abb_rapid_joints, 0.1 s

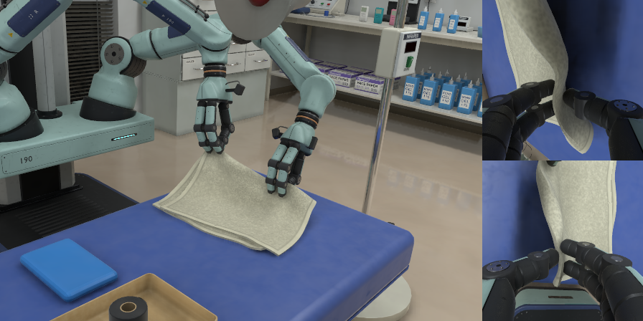R joints -46 55 3 84 -62 73 134, 555 155 135, 29 -20 -94, 10 -97 24, 1, tips 0 -15 175, 15 6 179, -15 11 176. L joints 25 56 26 69 -23 65 -109, 738 205 60, 9 -58 -81, -8 81 -59, 4, tips 0 12 174, 15 -16 177, -15 -14 177. Torso joints 152. Camera 1395 -732 569, -60 71 -36, 74 66 7
T_ROB_R: MoveAbsJ [-45.6,54.7,2.8,84.2,-62.5,72.6,133.9], vmax, fine, tool0;
T_ROB_R: g_MoveTo 0.7;
T_ROB_R: Set_thumb [0.0,-15.0,175.0];
T_ROB_R: Set_index [15.2,5.9,178.5];
T_ROB_R: Set_middle [-15.2,10.7,176.3];
T_ROB_L: MoveAbsJ [24.6,55.7,25.6,69.0,-23.4,65.0,-109.0], vmax, fine, tool0;
T_ROB_L: g_MoveTo 4.1;
T_ROB_L: Set_thumb [0.0,11.7,173.9];
T_ROB_L: Set_index [15.2,-15.6,177.0];
T_ROB_L: Set_middle [-15.2,-14.2,176.8];
Set_torso [152.3];

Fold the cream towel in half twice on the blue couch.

T_ROB_R: MoveAbsJ [-45.8,55.0,2.8,83.7,-62.4,73.0,133.8], vmax, fine, tool0;
T_ROB_R: g_MoveTo 0.0;
T_ROB_R: Set_thumb [0.0,8.6,162.8];
T_ROB_R: Set_index [15.2,-17.0,166.5];
T_ROB_R: Set_middle [-15.2,-5.6,168.6];
T_ROB_L: MoveAbsJ [26.8,56.2,26.6,67.5,-23.0,67.4,-112.0], vmax, fine, tool0;
T_ROB_L: g_MoveTo 45.4;
T_ROB_L: Set_thumb [0.0,36.7,176.9];
T_ROB_L: Set_index [15.2,-34.6,178.0];
T_ROB_L: Set_middle [-15.2,-34.2,177.8];
